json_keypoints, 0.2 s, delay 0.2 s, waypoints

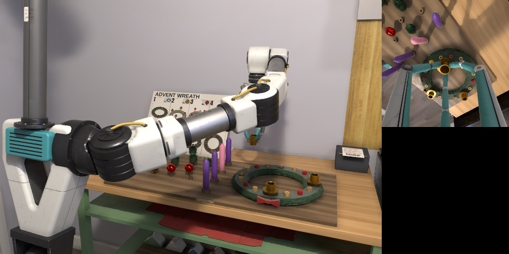R 656 -400 1015, -2 1 -100, 33 -95 -1, 23, tips 0 -19 198, 14 8 198, -15 9 198. Base. Camera -540 -656 1371, 89 38 -25, 39 -92 -1
{"arm": {"points": [657.7, -401.1, 1135.3, 648.9, -380.0, 1015.6, 662.9, -420.4, 1015.1], "thumb": [0.0, -19.4, 197.9], "index": [14.4, 8.4, 197.8], "middle": [-15.0, 8.7, 198.1]}, "base": [0.0, 0.0, 0.000]}

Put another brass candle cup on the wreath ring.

{"arm": {"points": [712.6, -493.9, 1082.7, 702.0, -484.6, 962.7, 722.2, -504.9, 962.8], "thumb": [0.0, -8.5, 194.1], "index": [0.4, 0.9, 192.6], "middle": [0.9, -0.3, 192.1]}}
